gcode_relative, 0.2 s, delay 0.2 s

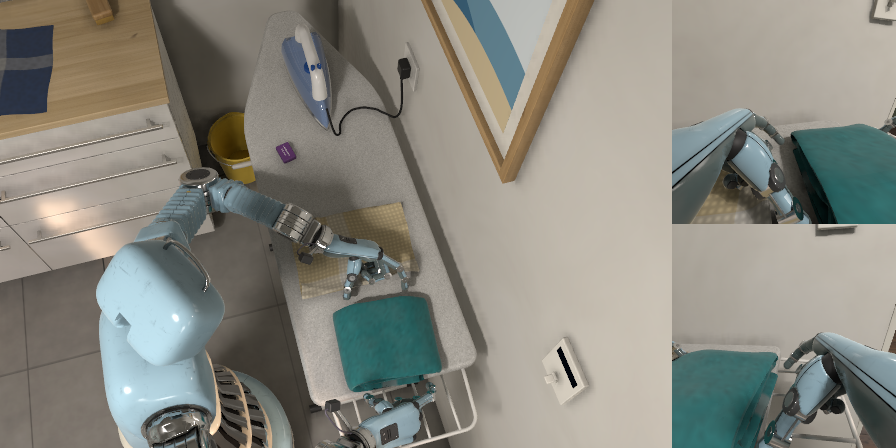R 491 -140 914, 5 64 -77, 100 -9 0, 73, tips 16 22 126, 16 155 127, 7 69 82, -9 63 72, -21 60 63. L 510 95 915, -6 -64 -76, -100 9 0, 72, tips 16 -23 126, 16 -155 127, 7 -69 82, -9 -63 72, -20 -61 62. Camera 289 -427 2337, 11 44 -89, 97 -26 -1

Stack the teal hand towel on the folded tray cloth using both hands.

T1 G91 G1 X0.3 Y0.4 Z-2.2 A0.0 B0.0 C0.0 S72.6
T2 G91 G1 X-0.2 Y-0.4 Z-2.0 A0.0 B0.0 C0.0 S73.1
